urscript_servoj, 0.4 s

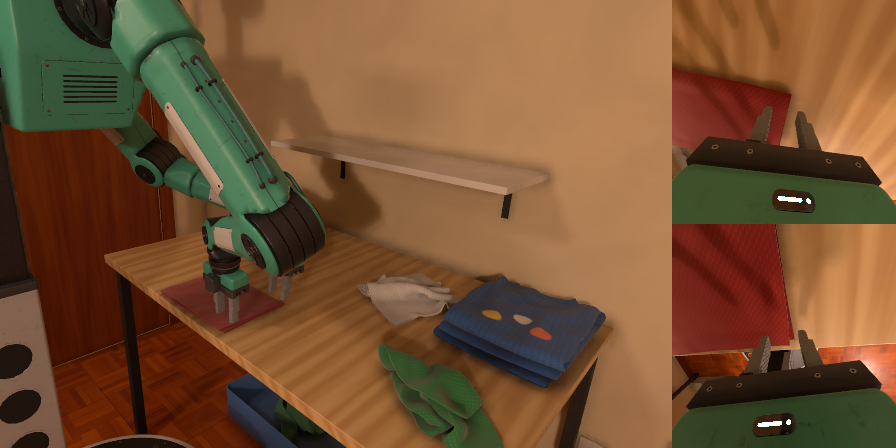R joints 15 40 -76 109 22 -69 70, 286 -142 45, 6 9 -99, 5 -99 -9, 42. L joints 32 -11 -72 54 28 -85 66, 440 -142 48, -6 11 -99, 4 -99 -12, 35. Torso joints 878. Base. Camera -232 -953 584, 70 64 -32, 69 -73 4
servoj([0.2541, 0.6942, -1.3350, 1.9073, 0.3841, -1.1963, 1.2214]) # right
rq_move(159) # right
servoj([0.5659, -0.2005, -1.2612, 0.9508, 0.4898, -1.4778, 1.1537]) # left
rq_move(173) # left
set_torso([0.878])
set_base([0.000, 0.000, 0.0000])

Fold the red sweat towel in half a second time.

servoj([0.2508, 0.6914, -1.3358, 1.8917, 0.3815, -1.1831, 1.2174]) # right
servoj([0.5691, -0.2038, -1.2699, 0.9280, 0.4972, -1.4583, 1.1506]) # left
set_base([0.000, 0.000, 0.0001])
